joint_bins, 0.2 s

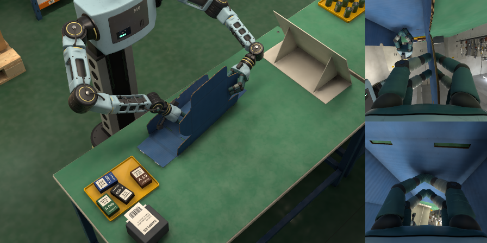R joints 72 34 -109 100 64 -29 -108, 440 13 825, 20 56 -80, -97 -2 -25, 0, tips 19 -6 130, 19 2 128, -19 5 131, -19 -5 131. L joints 28 52 -36 76 -47 69 -12, 507 208 942, 16 -94 -30, 98 12 14, 0, tips 19 18 129, 19 4 127, -19 6 125, -19 21 129. Torso joints 735. Base. Camera 1423 -817 2500, -46 39 -80, 65 76 -1

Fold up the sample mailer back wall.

128 128 128 128 128 128 128 0 128 128 128 128 128 128 128 128 128 128 128 128 120 132 131 137 130 122 121 0 128 123 126 128 135 122 128 135 122 128 121 124 128 128 128 128
